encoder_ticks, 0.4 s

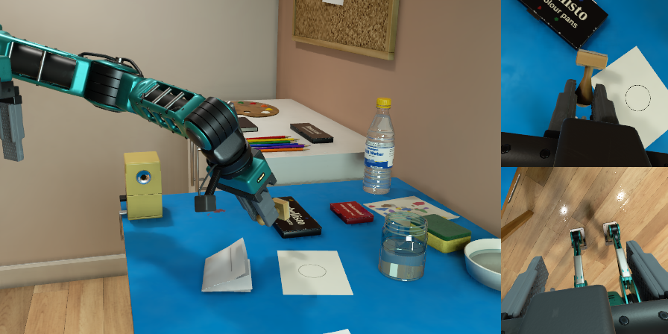R joints 91 9 -75 92 -89 105 -97, 409 24 227, 0 0 -100, 0 -100 0, 94. L joints 71 32 -72 57 38 -93 98, 612 389 75, 14 55 -83, 97 -24 0, 21. Torso joints 130. Camera 1008 -353 415, -47 83 -29, 87 50 2
3080,2152,1197,3090,1037,3247,940,94,2855,2412,1231,2693,2485,993,3169,21,130

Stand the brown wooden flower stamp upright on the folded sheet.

3080,2152,1197,3090,1037,3247,940,94,2859,2418,1246,2697,2498,987,3168,15,130
